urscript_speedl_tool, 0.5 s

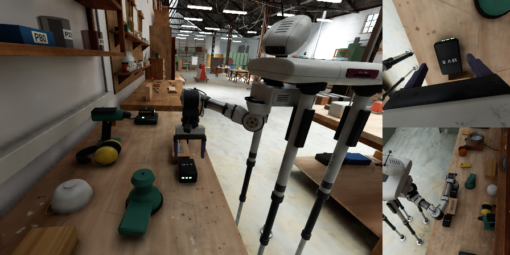R 11 363 607, 2 99 -14, -99 1 -13, 96. Camera 465, 2 37 93, 100 -5 0

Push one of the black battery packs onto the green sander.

speedl(in_tool([-0.026, 0.011, 0.089, -0.01, 0.00, 0.03]), a=5)
rq_move(32)
